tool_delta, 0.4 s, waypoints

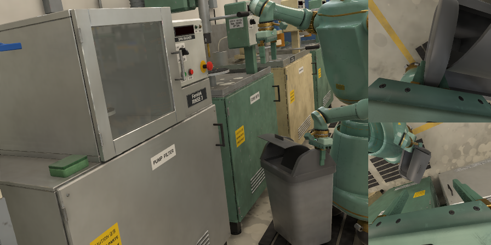R 347 157 1601, 0 100 1, -57 1 -82, 110. L 535 653 1586, -11 99 -5, -29 2 96, 22. Camera 1117, -3 24 97, 99 14 0

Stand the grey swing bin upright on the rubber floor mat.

R500500500500500500500 L486497511497501501478
